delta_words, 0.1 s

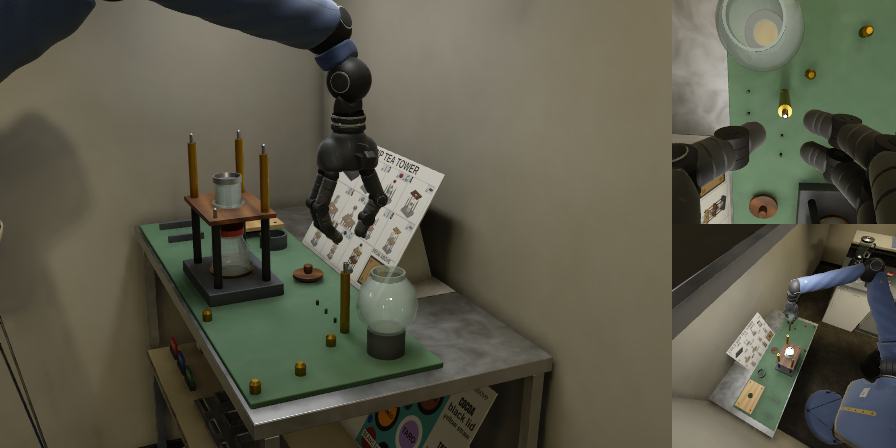R 23 426 1302, 0 100 0, -92 0 -40, 31, tips 0 -27 176, 15 26 178, -15 26 178. Base. Camera 643, 0 31 95, 100 -1 0

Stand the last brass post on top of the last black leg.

R down 38 tipaway 0t500499500i500500500m500500500
